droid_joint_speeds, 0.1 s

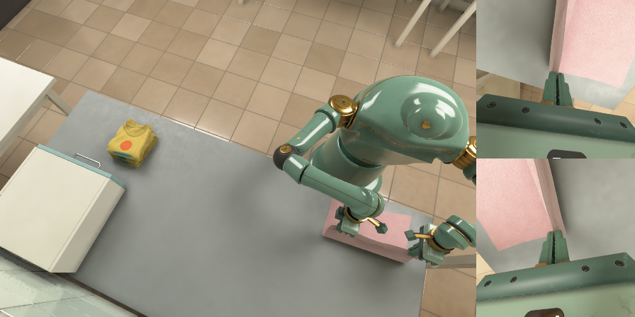R joints 122 29 -72 102 -139 134 113, 584 -109 89, 18 2 -98, 98 0 18, 2. L joints 123 34 -74 106 141 -133 32, 572 135 88, 19 1 -98, -98 1 -19, 2. Torso joints 77. Base. Camera 850 -365 1060, -35 -17 -92, -38 92 -2

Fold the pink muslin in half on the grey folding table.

[-0.04, 0.14, 0.11, 0.52, -0.03, 0.07, 0.32, 1.00, 0.08, 0.15, -0.03, 0.49, -0.03, 0.14, 0.24, 1.00, 0.000, 0.000, 0.000, 0.00]
